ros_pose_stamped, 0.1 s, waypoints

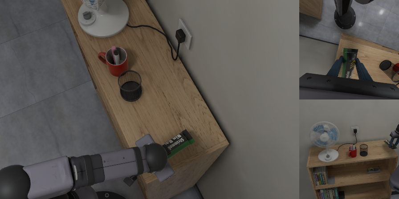R 302 -232 1166, 22 3 -97, 59 79 16, 50. Camera 80 -293 2202, 36 13 -92, 33 -94 0
pose: {position: {x: 0.3019, y: -0.2318, z: 1.1660}, orientation: {x: 0.318, y: 0.942, z: 0.049, w: 0.101}}
gripper: {position: 0.0498}

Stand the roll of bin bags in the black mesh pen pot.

pose: {position: {x: 0.3030, y: -0.2277, z: 1.1809}, orientation: {x: 0.344, y: 0.932, z: 0.078, w: 0.082}}
gripper: {position: 0.0398}
